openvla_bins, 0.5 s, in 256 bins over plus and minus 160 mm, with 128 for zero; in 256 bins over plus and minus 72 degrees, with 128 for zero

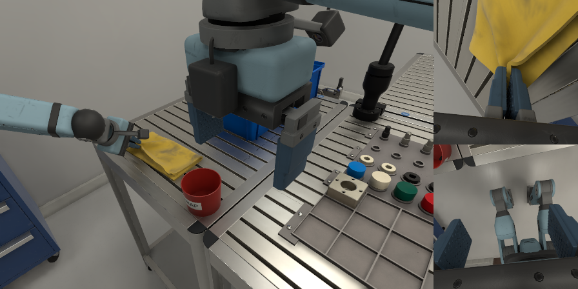R 28 1 252, 6 81 59, 71 38 -60, 94. L -250 -5 744, 31 23 92, -25 95 -16, 4. Camera 456, -6 -81 -59

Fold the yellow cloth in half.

128 128 128 128 128 128 255 117 129 138 139 148 136 0
